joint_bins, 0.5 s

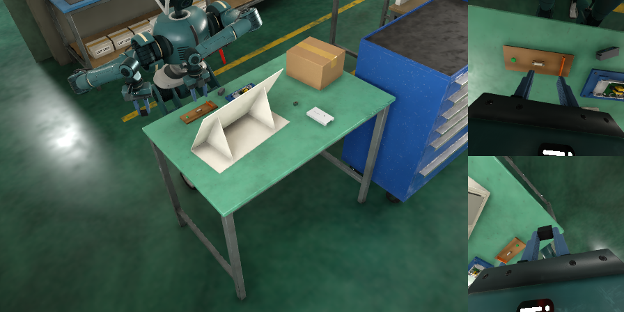R joints 112 88 -87 122 -75 111 -114, 312 -390 973, 0 0 -100, -50 -87 0, 27. L joints 112 -6 -99 100 -70 76 96, 298 -112 891, 0 1 -100, 9 100 1, 46. Torso joints 281. Base. Camera 1579 -762 1943, -59 37 -72, 60 79 -9

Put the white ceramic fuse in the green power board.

128 128 128 128 128 128 128 0 119 114 116 120 119 116 145 106 128 128 128 128
